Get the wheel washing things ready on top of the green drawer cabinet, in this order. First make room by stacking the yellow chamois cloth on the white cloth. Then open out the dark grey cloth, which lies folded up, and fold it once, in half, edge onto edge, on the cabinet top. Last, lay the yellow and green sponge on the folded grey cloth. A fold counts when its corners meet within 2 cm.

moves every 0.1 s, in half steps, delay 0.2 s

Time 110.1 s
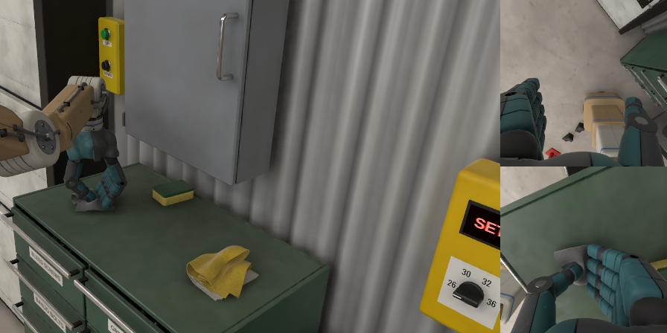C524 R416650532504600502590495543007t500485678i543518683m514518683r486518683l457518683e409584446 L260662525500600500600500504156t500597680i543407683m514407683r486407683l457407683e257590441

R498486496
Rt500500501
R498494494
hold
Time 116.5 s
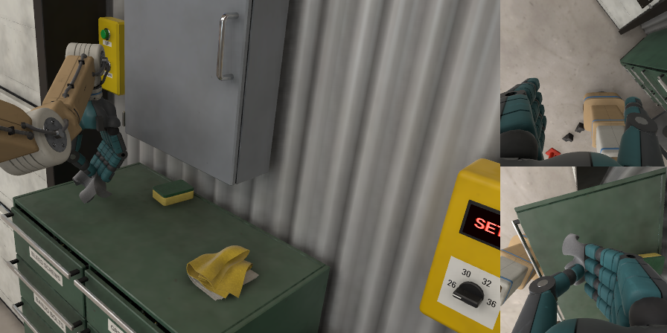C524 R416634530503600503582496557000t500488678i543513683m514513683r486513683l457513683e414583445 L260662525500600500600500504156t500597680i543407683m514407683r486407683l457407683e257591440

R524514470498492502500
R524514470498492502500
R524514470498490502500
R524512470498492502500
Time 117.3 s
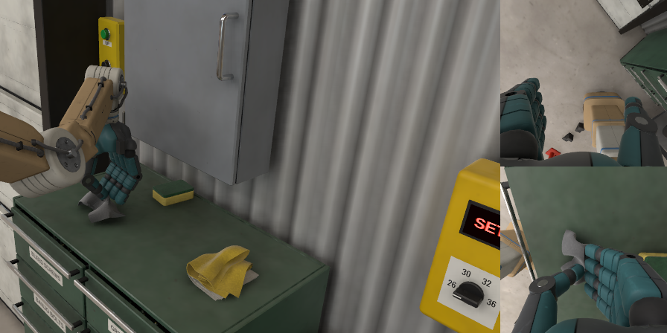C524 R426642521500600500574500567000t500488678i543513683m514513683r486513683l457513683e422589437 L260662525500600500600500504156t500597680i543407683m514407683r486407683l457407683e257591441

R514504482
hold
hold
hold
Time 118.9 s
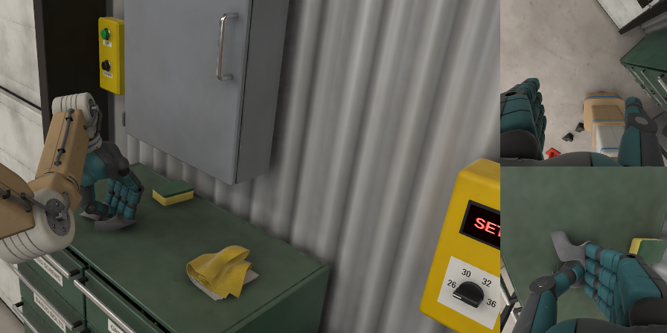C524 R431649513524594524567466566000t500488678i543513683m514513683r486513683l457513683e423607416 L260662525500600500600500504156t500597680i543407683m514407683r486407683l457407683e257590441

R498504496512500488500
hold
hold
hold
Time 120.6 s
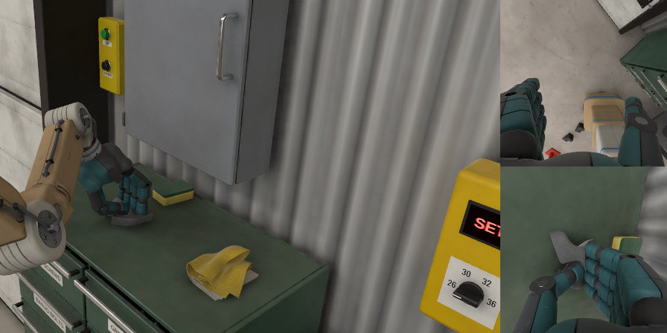C524 R438649519536587535562450561000t500489678i543513683m514513683r486513683l457513683e421609415 L260662525500600500600500504156t500597680i543407683m514407683r486407683l457407683e257590441

hold
hold
R486480500492500510500
R476466504482500520500
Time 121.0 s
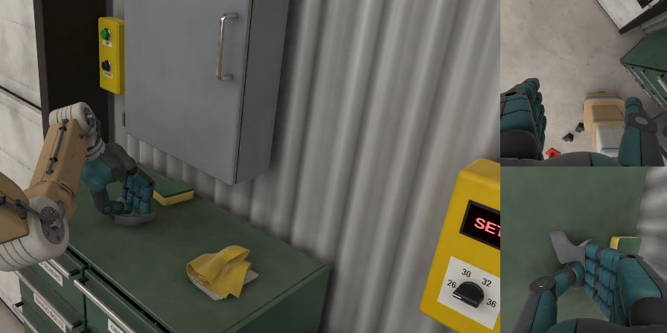C524 R439649520536587535562450561000t500489678i543513683m514513683r486513683l457513683e422609415 L260662525500600500600500504156t500597680i543407683m514407683r486407683l457407683e257590441

R470462508478500522500
R466472504476500522500
R458480500478498522500
R454486498480494522500
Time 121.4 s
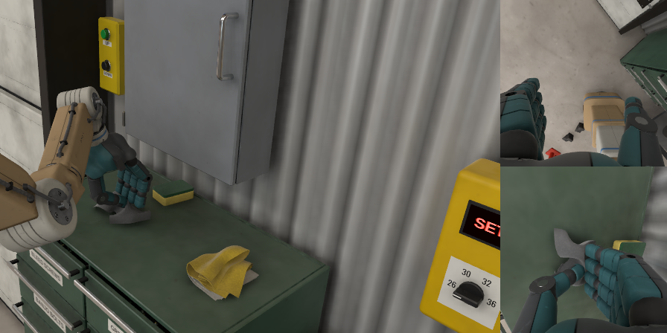C524 R435644521526593525566464565000t500488678i543513683m514513683r486513683l457513683e423602423 L260662525500600500600500504156t500597680i543407683m514407683r486407683l457407683e257590441

R458494496482494520500
R466500494484494518500m500496499r500496499
R484512490486498514500
R502518486490500510500i500496499l500496499
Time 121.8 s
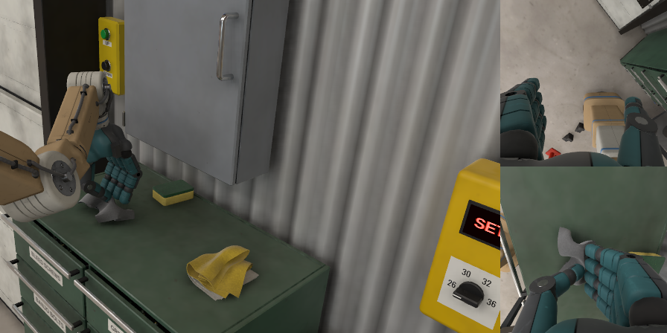C524 R426642521510599511568485572000t500488678i543513683m514513683r486513683l457513683e421595432 L260662525500600500600500504156t500597680i543407683m514407683r486407683l457407683e257591441

R514518482494500506500
R518512478496500504500
R520508478498500504500
R518506480498500502500
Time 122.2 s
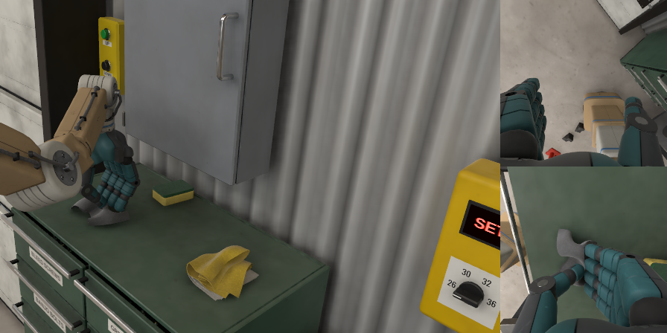C524 R425647519502600502568497573000t500488679i543513683m514513683r486513683l457513683e422593434 L260662525500600500600500504156t500597680i543407683m514407683r486407683l457407683e257591441

R510502486
Rr500496498
hold
hold
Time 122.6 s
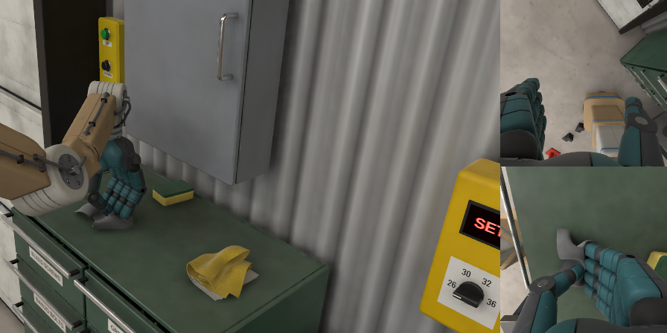C524 R429649515500600500568500573000t500488679i543513683m514513683r486513683l457513683e425593432 L260662525500600500600500504156t500597680i543407683m514407683r486407683l457407683e257591441

R498494496t500507497r500497499
R500492494t500501499i500499499m500499499r500499499l500499499
R500492494t500490501i500507500m500507500r500507500l500507500
R500492496t500493502i500503501m500503501r500503501l500503501
R498492496t500487502i500508501m500509501r500509501l500508501
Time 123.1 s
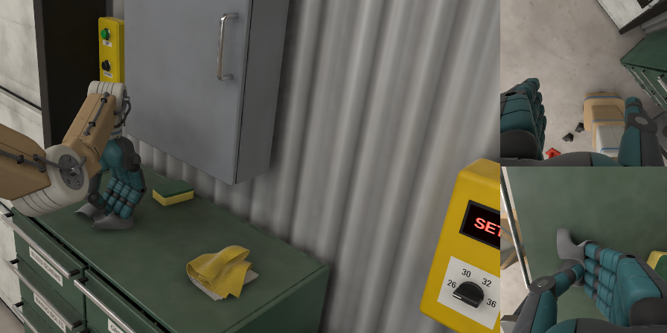C524 R429648515501600500568499573000t500488679i543513683m514513683r486513683l457513683e425593432 L260662525500600500600500504156t500597680i543407683m514407683r486407683l457407683e257591441

R498490496t500494501i500503500m500503500r500503500l500503500
R500484494t500490501i500507500m500507500r500507500l500507500
R502474492t500497500i500501500m500501500r500501500l500501500
R506458490t500493500i500506500m500506500r500506500l500506500
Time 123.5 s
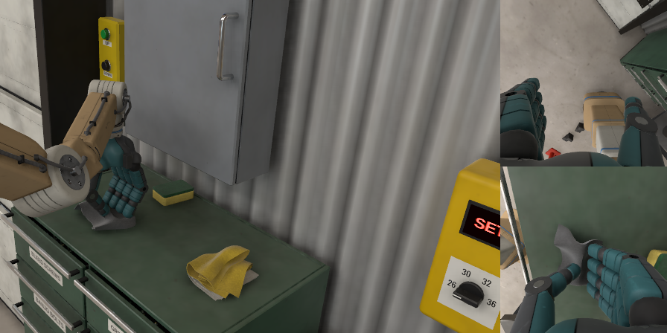C524 R430647515501600500568499573016t500478680i543520684m514520684r486520684l457520684e426593431 L260662525500600500600500504156t500597680i543407683m514407683r486407683l457407683e257591441

R508446490t500497500i500502500m500502500r500502500l500502500
R506440490t500492500i500507500m500507500r500507500l500507500
R504444490t500488500i500511500m500511500r500511500l500511500
R502464492t500486500i500514500m500514500r500514500l500514500
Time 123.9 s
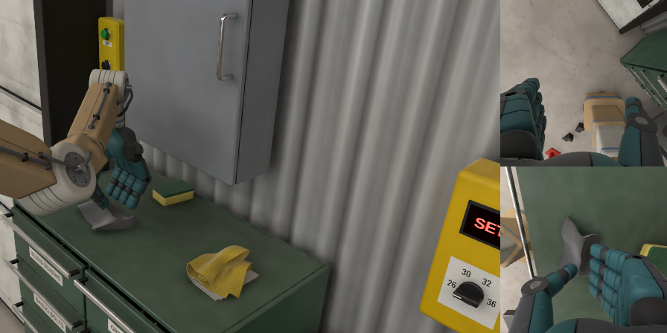C524 R431640514501600501568499573025t500473680i543524684m514524684r486524684l457524684e429591431 L260662525500600500600500504156t500597680i543407683m514407683r486407683l457407683e257591441

hold
hold
R498496498
hold
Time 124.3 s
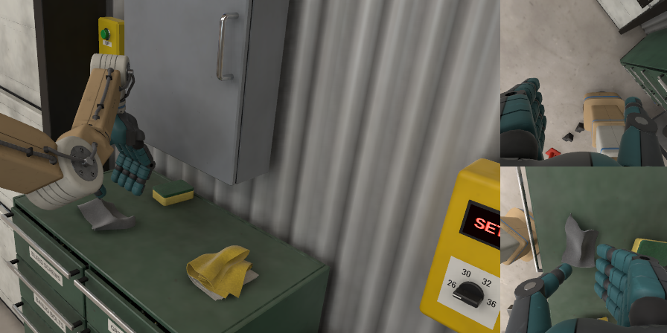C524 R432633513501600501568499573049t500462681i543537684m514537684r486537684l457537684e431589431 L260662525500600500600500504156t500597680i543407683m514407683r486407683l457407683e257590441

hold
R494494498500486500500
R490494498500472500500
R486496500500466500500
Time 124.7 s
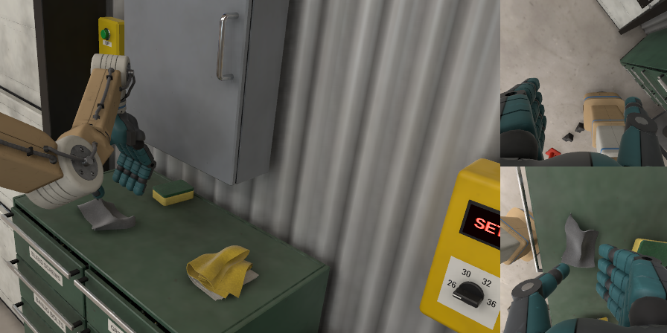C524 R432633513501600500567499574055t500459681i543539684m514539684r486539684l457539684e431589432 L260662525500600500600500504156t500597680i543407683m514407683r486407683l457407683e257591441

R486498500500466500500t500499500
R488496500500466500500
R488496500500466500500
R488496500500466500500
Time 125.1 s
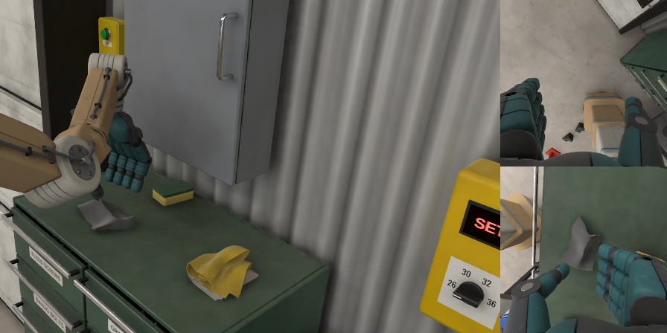C524 R430633513500600500549500587055t500458681i543539684m514539684r486539684l457539684e429589432 L260662525500600500600500504156t500597680i543407683m514407683r486407683l457407683e257591441

R488498498500466500500
R488498498500468500500
R488498500500468500500
R488498502502466500500
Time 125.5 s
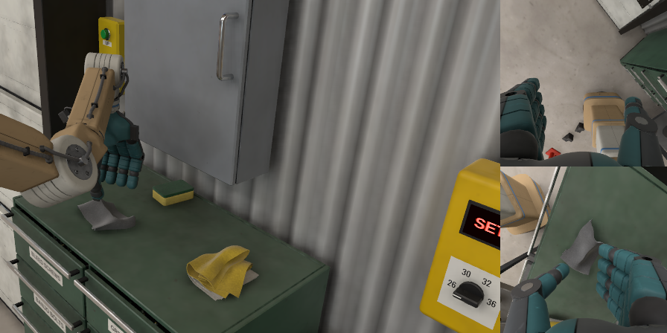C524 R428633514500600500525500597055t500458681i543539684m514539684r486539684l457539684e428590433 L260662525500600500600500504156t500597680i543407683m514407683r486407683l457407683e257591441

R488498500502466500500i500501500m500501500r500501500l500501500
R488496500500468500500
R488496500500468500500
R488496500500466500500
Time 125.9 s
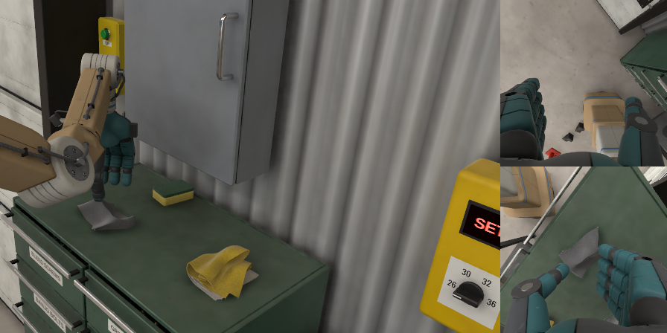C524 R426633515500600501499499600055t500458681i543539684m514539684r486539684l457539684e427590434 L260662525500600500600500504156t500597680i543407683m514407683r486407683l457407683e257591441

R488498500500466500500
R488498500500468498500
R488496500500468498500t500499500
R488496500500466500500
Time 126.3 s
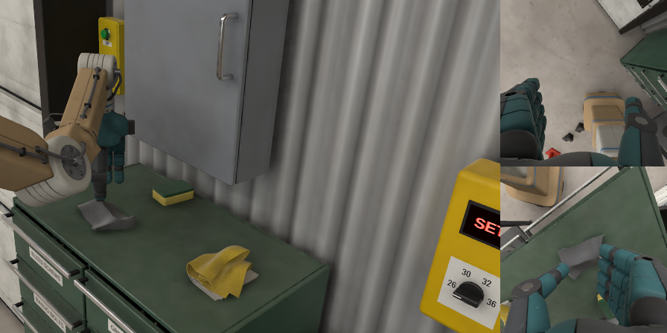C524 R423634515500600500471500596056t500458681i543539684m514539684r486539684l457539684e424590435 L260662525500600500600500504156t500597680i543407683m514407683r486407683l457407683e257591441

R488498500500466500500
R488498500502468500500
R490498500502468500500
R490500500500466500500
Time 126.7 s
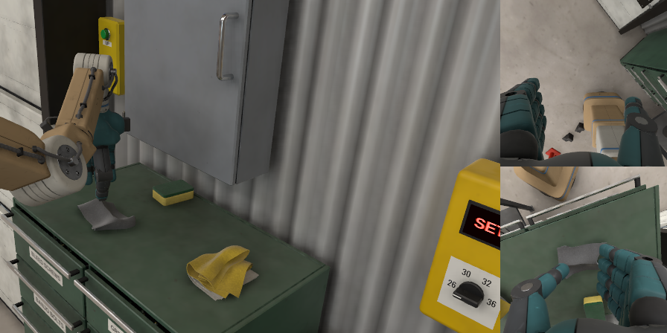C524 R421634516500600500450500586056t500458681i543539684m514539684r486539684l457539684e423591435 L260662525500600500600500504156t500597680i543407683m514407683r486407683l457407683e257591441

R488500500500466500500
R488498500500468502500
R488500498500468502500
R490500498500468502500
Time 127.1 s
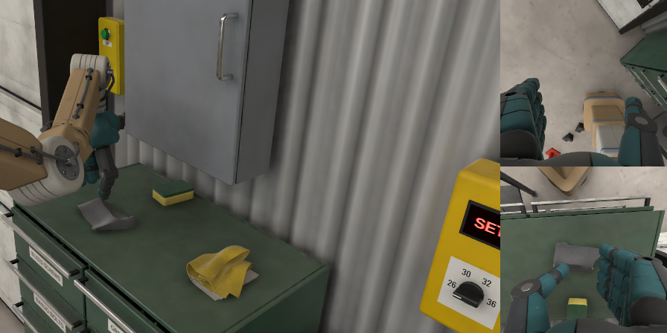C524 R419635517500600500429500571057t500457681i543540684m514540684r486540684l457540684e422591436 L260662525500600500600500504156t500597680i543407683m514407683r486407683l457407683e257591441

R490500500500466502500
R490498500502466500500
R490498500502468500500
R490500500500468502500
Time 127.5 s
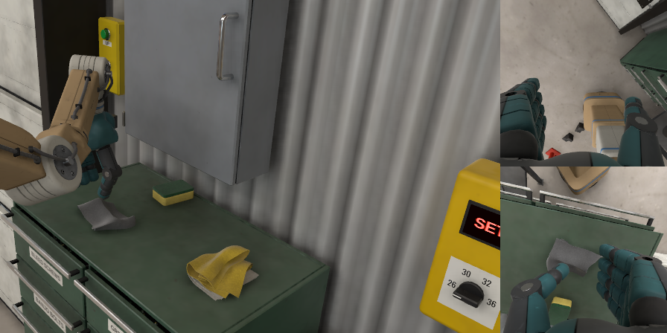C524 R417636517498600500414498551057t500457681i543540684m514540684r486540684l457540684e421591436 L260662525500600500600500504156t500597680i543407683m514407683r486407683l457407683e257591441

R488500500500466502500
R488500500500466502500
R488500500500468502500
R488500500500468502500
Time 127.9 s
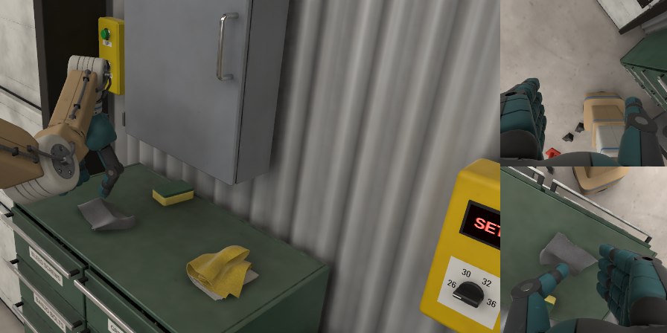C524 R415637518497600499404497527057t500457681i543540684m514540684r486540684l457540684e419591437 L260662525500600500600500504156t500597680i543407683m514407683r486407683l457407683e257591441

R488498502502468500500
R490498500502468500500
R490500500500466502500
R490502500500466502500
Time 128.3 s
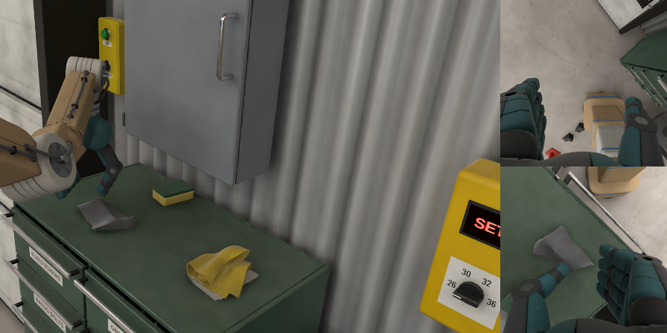C524 R413637519496600499400496502057t500457681i543540684m514540684r486540684l457540684e418591438 L260662525500600500600500504156t500597680i543407683m514407683r486407683l457407683e257591441

R490502500502468502500
R490502498502468502500
R490500498500466502500
R490498500500466502500
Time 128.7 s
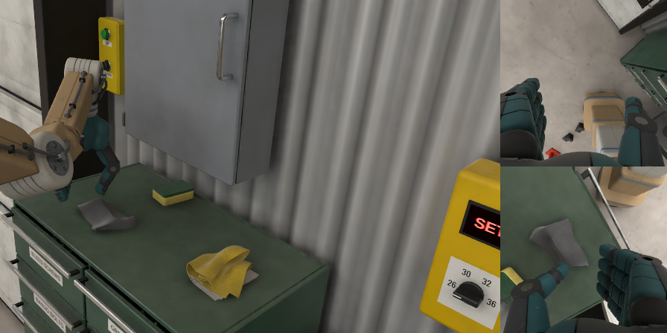C524 R411639520495600498403495476057t500457681i543540684m514540684r486540684l457540684e416591439 L260662525500600500600500504156t500597680i543407683m514407683r486407683l457407683e257591441

R488498500500468500500
R488500500500468500500
R490500500500470502500
R494498498502482502500
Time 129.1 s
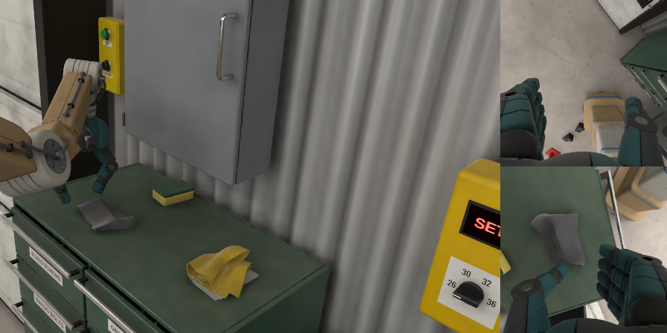C524 R410639520495600496412493452057t500457681i543540684m514540684r486540684l457540684e415590440 L260662525500600500600500504156t500597680i543407683m514407683r486407683l457407683e257591441

R498496496502494500500
hold
R498496496
R498500496500500500500
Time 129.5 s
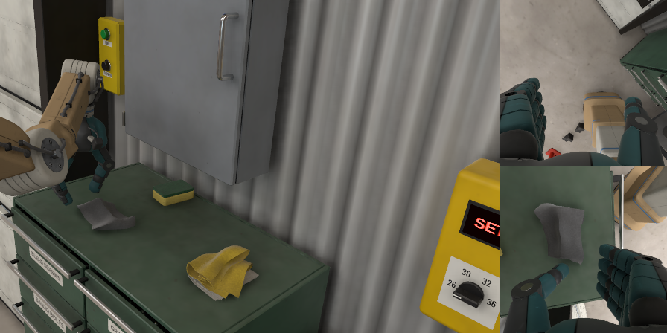C524 R409640521494600496421493440057t500457681i543540684m514540684r486540684l457540684e414590441 L260662525500600500600500504156t500597680i543407683m514407683r486407683l457407683e257591441

R498510496
R498524496
R498530496
R496530494
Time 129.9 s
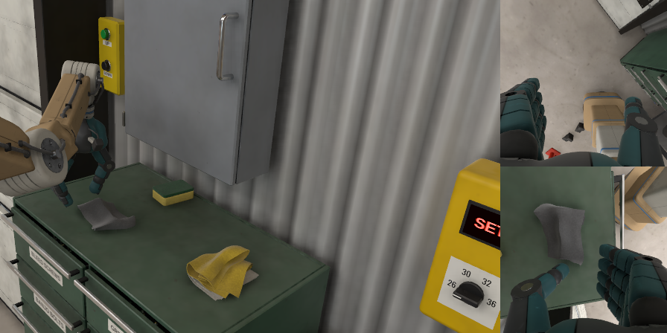C524 R409642521494600496421493439057t500457681i543540684m514540684r486540684l457540684e413591440 L260662525500600500600500504156t500597680i543407683m514407683r486407683l457407683e257591441

R496528496
R498528496
R498516496
hold
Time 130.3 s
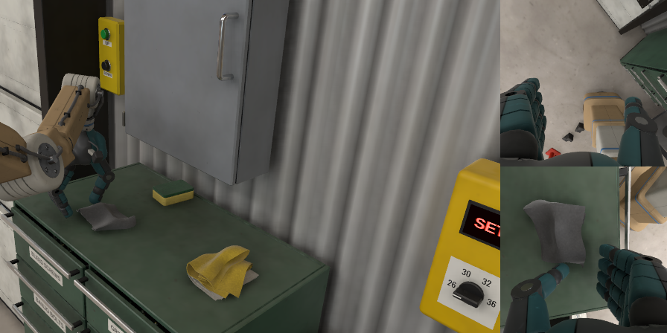C524 R408650520494600496421493439057t500457681i543540684m514540684r486540684l457540684e412592439 L260662525500600500600500504156t500597680i543407683m514407683r486407683l457407683e257591441

Rt500499500
hold
Rt500503500i500497500m500497500r500497500l500497500
Rt500505500i500495500m500495500r500495500l500495500
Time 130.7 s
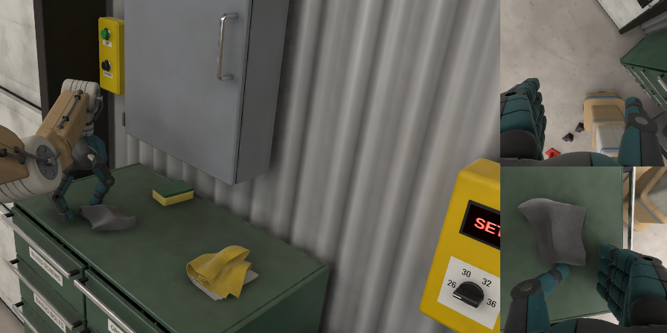C524 R408651520495600496421493439057t500457680i543539684m514539684r486539684l457540684e412593439 L260662525500600500600500504156t500597680i543407683m514407683r486407683l457407683e257591441

Ri500495500m500495500r500495500l500495500
Rt500505500i500495500m500495500r500495500l500495500
Rt500505500i500496500m500496500r500496500l500496500
Rt500501500i500499500m500499500r500499500l500499500
Rt500504500i500499500m500499500r500499500l500499500
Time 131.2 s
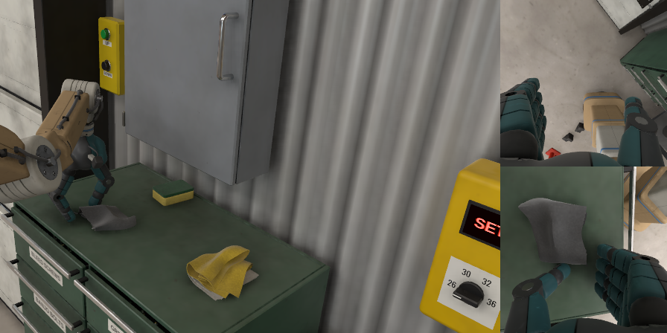C524 R408651521495600496421494439048t500461680i543534684m514534684r486534684l457534684e412593439 L260662525500600500600500504156t500597680i543407683m514407683r486407683l457407683e257591441

Rt500508498i500497499m500497499r500497499l500497499
Rt500512497i500495499m500495499r500495499l500495499
Rt500511497i500495499m500495499r500495499l500495499
Rt500506499
R500496496498500502500t500505500i500496500m500496500r500496500l500496500
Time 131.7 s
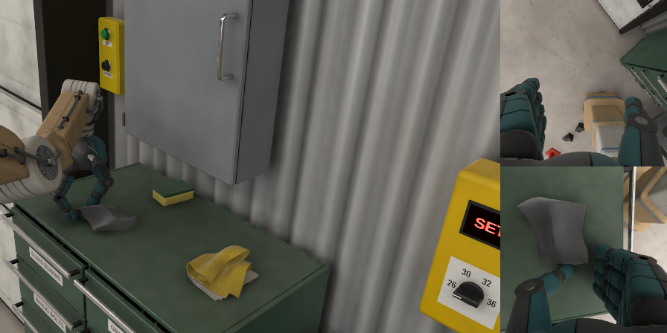C524 R408651520495600496421493439036t500468679i543530683m514530683r486530683l457530683e412593439 L260662525500600500600500504156t500597680i543407683m514407683r486407683l457407683e257591441

R500496498496500504500t500497502i500500501m500500501r500500501l500500501
R500496498t500502502i500495501m500495501r500495501l500495501
R498498496498500504500t500507502i500490501m500490501r500490501l500490501
Rt500509501i500488500m500488500r500488500l500488500
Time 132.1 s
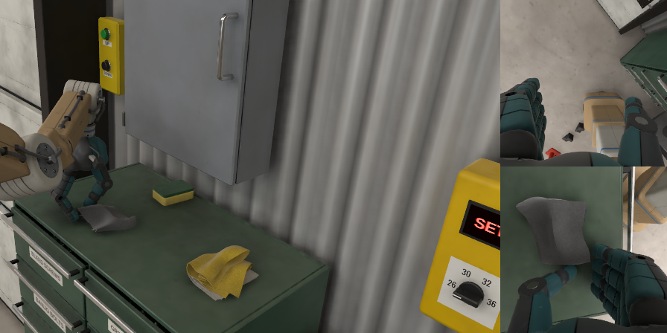C524 R408651520493600494421491440029t500473679i543527683m514527683r486527683l457527683e412591440 L260662525500600500600500504156t500597680i543407683m514407683r486407683l457407683e257591441

Rt500503501i500495500m500495500r500495500l500495500
R498500494t500504501i500494500m500494500r500494500l500494500
Rt500504501i500495500m500495500r500495500l500495500
hold
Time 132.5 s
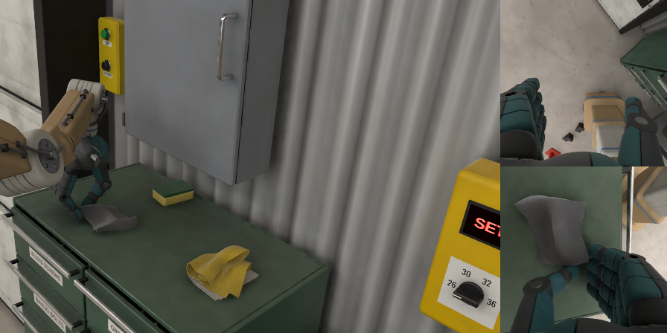C524 R409651521492599494421489440013t500478680i543517684m514517684r486517684l457517684e412590441 L260662525500600500600500504156t500597680i543407683m514407683r486407683l457407683e257591441

Rt500505500i500494500m500494500r500494500l500494500
Rt500505500i500495500m500495500r500495500l500495500
Rt500505500i500495500m500495500r500495500l500495500
Rt500505500i500494500m500494500r500494500l500494500
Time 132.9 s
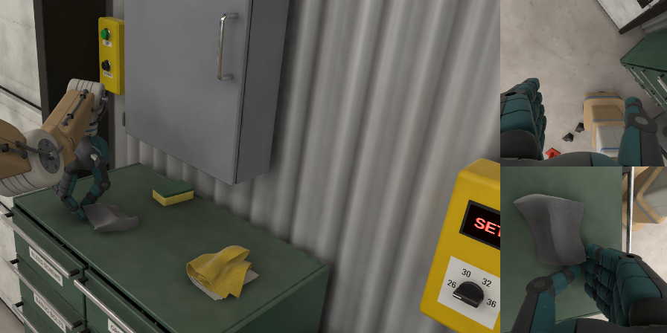C524 R409651521492599494421489440005t500482681i543512684m514512684r486512684l457512684e412591441 L260662525500600500600500504156t500597680i543407683m514407683r486407683l457407683e257591441

Rt500505500i500495500m500495500r500495500l500495500
Rt500505500i500496500m500496500r500496500l500496500
Rt500505500
Rt500506500
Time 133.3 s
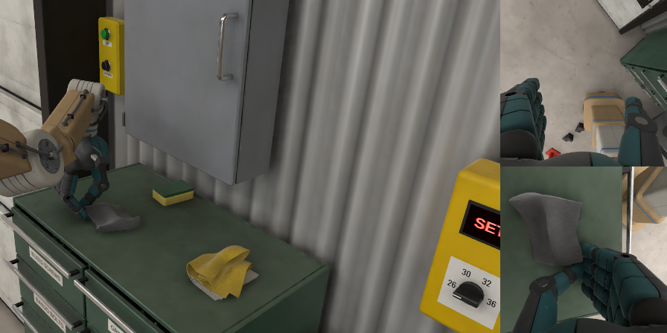C524 R409651521491599493421489440000t500486680i543506684m514506684r486506684l457506684e412591441 L260662525500600500600500504156t500597680i543407683m514407683r486407683l457407683e257591441

hold
Rt500504498i500497499m500497499r500497499l500497499
Rt500508496i500495498m500495498r500495498l500495498
Rt500512494i500493497m500493497r500493497l500493497
Rl500494497
hold
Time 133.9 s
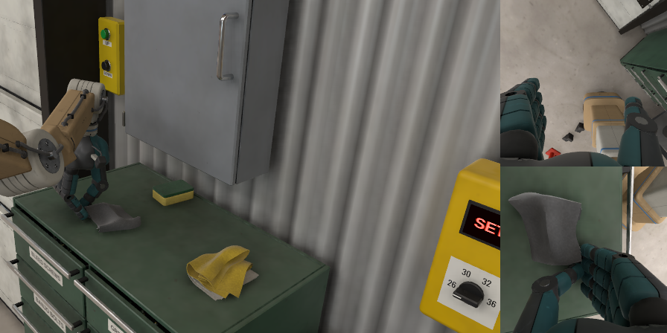C524 R409651521491599493421489440000t500488681i543505684m514505684r486505684l457505684e412590441 L260662525500600500600500504156t500597680i543407683m514407683r486407683l457407683e257591441

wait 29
R498496494
R498492494t500509496i500496498m500496498r500496498l500496498
R500484496t500501498i500503499m500503499r500503499l500504499
R500476496t500501499
R500462496t500494500i500509500m500507500r500507500l500509500
R502450496t500498500i500503500m500503500r500503500l500503500
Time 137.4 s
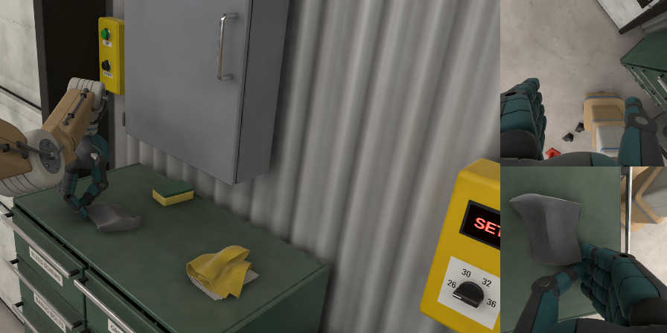C524 R409650520491599493421489440000t500489680i543506684m514506684r486506684l457506684e412590441 L260662525500600500600500504156t500597680i543407683m514407683r486407683l457407683e257591441

R502446498t500493500i500508500m500508500r500508500l500508500
R502450498t500489500i500511500m500511500r500511500l500511500
R500466498t500484500i500514500m500514500r500514500l500514500
Rt500481500i500515500m500515500r500515500l500515500
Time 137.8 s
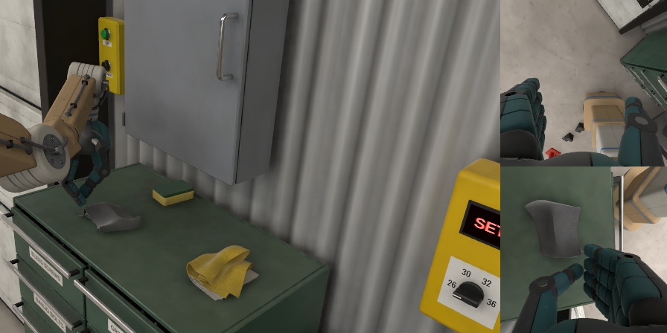C524 R410639520491599494421489440006t500484680i543515683m514515683r486515683l457515683e415588442 L260662525500600500600500504156t500597680i543407683m514407683r486407683l457407683e257591441

Rt500479500i500516500m500516500r500516500l500516500
Rt500482500i500517500m500517500r500517500l500517500
R498496496
hold
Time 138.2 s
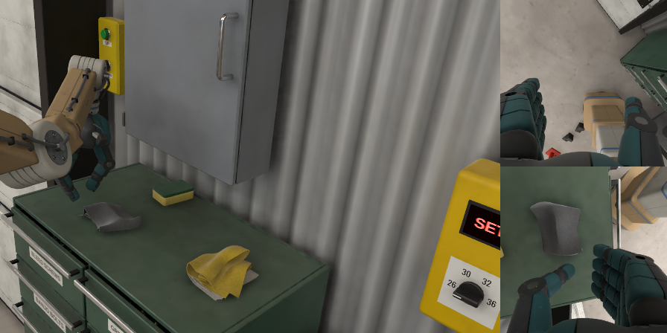C524 R410638521491599493421489440039t500466680i543530684m514530684r486530684l457530684e415587442 L260662525500600500600500504156t500597680i543407683m514407683r486407683l457407683e257591441

hold
R538502486502496496500t500503500i500496500m500496500r500496500l500496500
R578508476506492494500t500503500i500498500m500498500r500498500l500498500
R592512470506490494500t500511498i500495499m500495499r500495499l500495499
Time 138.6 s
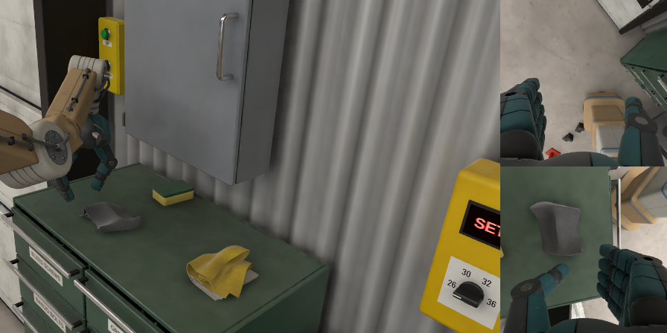C524 R410638521491599493421489439057t500457680i543540684m514540684r486540684l457540684e415587442 L260662525500600500600500504156t500597680i543407683m514407683r486407683l457407683e257591441

R578514472506490494500t500504500i500496500m500496500r500496500l500496500 L502494494
R546522484t500505500i500495500m500495500r500495500l500495500
R516532492t500504500i500496500m500496500r500496500l500496500
R500536496500500498500t500504500i500495500m500495500r500495500l500495500
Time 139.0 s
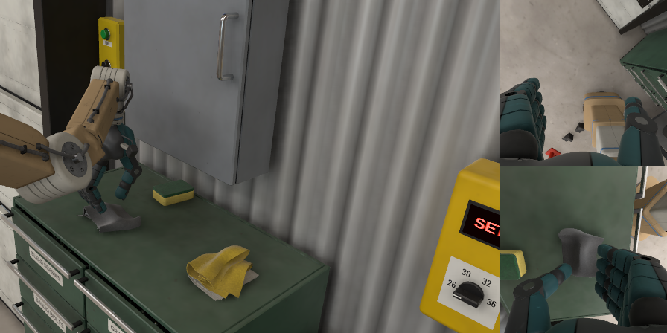C524 R429642516496600497426495433046t500464680i543535683m514535683r486535683l457535683e425589435 L261662524500600500600500504156t500597680i543407683m514407683r486407683l457407683e257591440

R498534496t500506499i500497500m500497500r500497500l500497500 L496496496
R498520496t500515496i500493499m500493499r500493499l500493499
Rt500502500i500499500m500499500r500499500l500499500
Rt500508498i500496499m500496499r500496499l500496499
